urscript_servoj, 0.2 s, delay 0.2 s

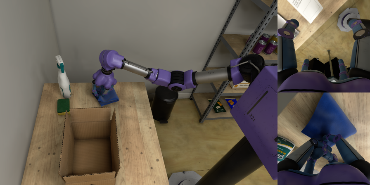R joints 44 26 64 67 -125 -67, 716 -501 39, 17 3 -99, -19 98 0, 0, tips 0 23 144, 8 -1 177, 0 -24 101, -16 1 181. L joints -1 137 118 -70 81 -93, 444 406 299, 0 0 -100, 0 -100 0, 195, tips 0 110 179, 110 0 179, 0 -110 179, -110 0 179. Camera 781 300 940, -24 -64 -73, -97 21 13
servoj([0.7657, 0.4502, 1.1144, 1.1775, -2.1895, -1.1776]) # right
rq_move(255) # right
set_thumb([0.000, 0.023, 0.144]) # right
set_index([0.008, -0.001, 0.177]) # right
set_middle([0.000, -0.024, 0.101]) # right
set_ring([-0.016, 0.001, 0.181]) # right
servoj([-0.0256, 2.3938, 2.0551, -1.2237, 1.4186, -1.6294]) # left
rq_move(0) # left
set_thumb([0.000, 0.110, 0.179]) # left
set_index([0.110, 0.000, 0.179]) # left
set_middle([0.000, -0.110, 0.179]) # left
set_ring([-0.110, 0.000, 0.179]) # left

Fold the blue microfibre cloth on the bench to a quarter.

servoj([0.7746, 0.4776, 1.1873, 1.2927, -2.3247, -1.0706]) # right
set_thumb([0.000, 0.028, 0.136]) # right
set_index([0.005, 0.000, 0.176]) # right
set_middle([0.000, -0.025, 0.109]) # right
set_ring([-0.007, 0.000, 0.177]) # right
servoj([-0.0268, 2.3949, 2.0543, -1.2222, 1.4175, -1.6299]) # left
